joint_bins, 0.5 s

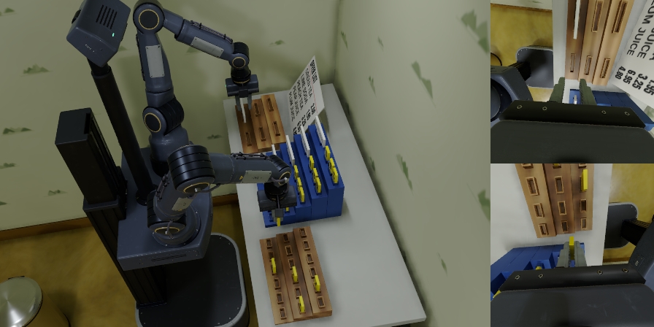R joints 4 20 13 118 -32 51 -60, 382 -198 130, 0 -1 -100, -100 0 0, 7. L joints -36 5 -40 120 -20 57 -83, 344 269 183, 0 0 -100, 100 0 0, 28. Torso joints 505. Base. Camera 267 -1039 1370, 3 66 -75, 99 -13 -8

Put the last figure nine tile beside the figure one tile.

83 167 140 127 110 118 205 0 128 128 128 128 128 129 128 65 127 128 128 128
